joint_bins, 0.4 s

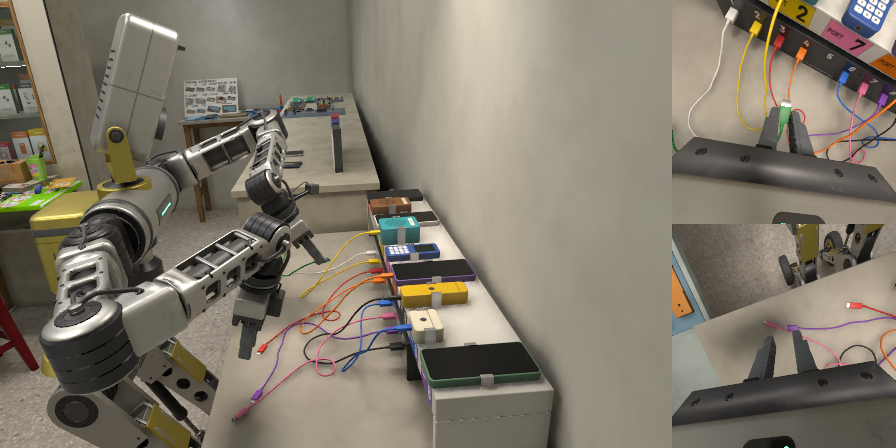R joints 98 75 -90 128 109 -101 -116, 281 -279 121, -26 4 -96, 16 99 0, 25. L joints 110 15 -103 114 77 -86 113, 420 20 134, 49 10 -87, 21 -98 0, 15. Torso joints 333. Base. Camera 393 -988 610, 7 93 -37, 99 -10 -6

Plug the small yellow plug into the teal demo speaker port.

119 136 127 139 110 125 72 58 116 121 122 107 112 147 98 0 128 128 128 128
